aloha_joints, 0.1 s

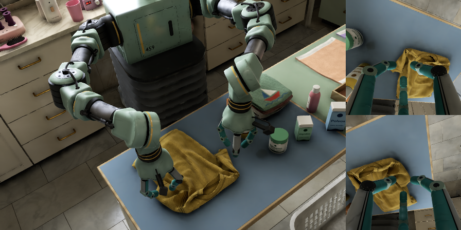R joints 102 28 -100 58 -111 111 -59, 627 -243 941, -3 6 -100, -62 -78 -3, 36, tips 0 -26 147, 22 13 147, -23 13 146. L joints 102 4 -101 56 -104 101 -17, 614 -1 938, 3 -9 -100, 81 -58 8, 36, tips 0 26 147, 22 -13 147, -23 -13 146. Torso joints 275. Base. Camera 1143 -354 1704, -68 23 -70, 43 89 -12
[1.786, 0.077, -1.758, 0.969, -1.809, 1.760, -0.300, 0.25, 0.000, 0.026, 0.147, 0.022, -0.013, 0.147, -0.023, -0.013, 0.146, 1.782, 0.495, -1.752, 1.013, -1.943, 1.942, -1.027, 0.26, 0.000, -0.026, 0.147, 0.022, 0.013, 0.147, -0.023, 0.013, 0.146, 0.275, 0.000, 0.000, 0.000]

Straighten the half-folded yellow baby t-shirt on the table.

[1.796, 0.119, -1.744, 1.092, -1.849, 1.793, -0.133, 0.26, 0.000, 0.026, 0.147, 0.022, -0.013, 0.147, -0.023, -0.013, 0.147, 1.793, 0.580, -1.735, 1.184, -1.978, 1.932, -0.839, 0.26, 0.000, -0.027, 0.147, 0.023, 0.013, 0.147, -0.023, 0.014, 0.146, 0.276, 0.000, 0.000, 0.000]
